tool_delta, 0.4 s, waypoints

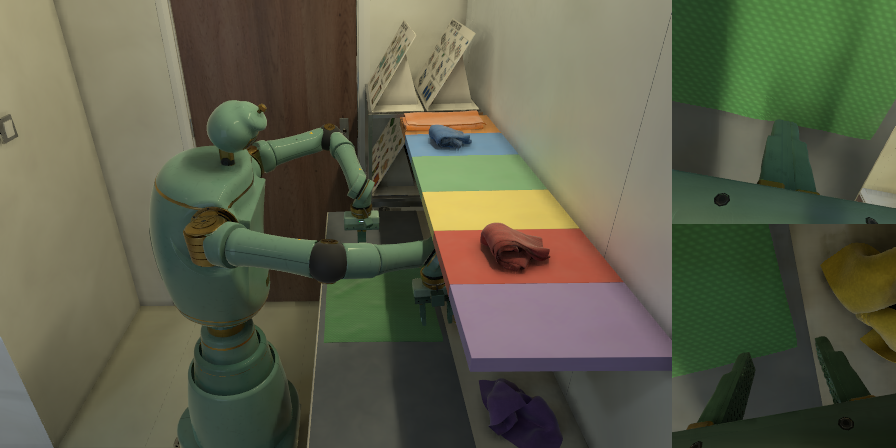R 236 854 1006, 10 99 0, 99 -10 -2, 56. L 58 860 1389, 1 100 0, -100 1 2, 0. Base. Camera 1767, -2 49 87, 100 3 0

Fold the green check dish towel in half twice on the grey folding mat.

R500500500 L499339509505500500504
